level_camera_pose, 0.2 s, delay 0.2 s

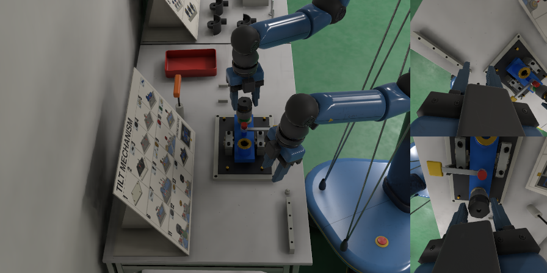R 67 1172 1203, 0 100 -1, -97 0 -24, 50. L 127 1159 941, -24 97 1, -47 -13 87, 37. Base. Camera 1286, -3 74 68, 100 4 0
R517793551500600499403500476050 L532790485476597501453487587037 B500500500

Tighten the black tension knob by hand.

R517793551500600499409499459029
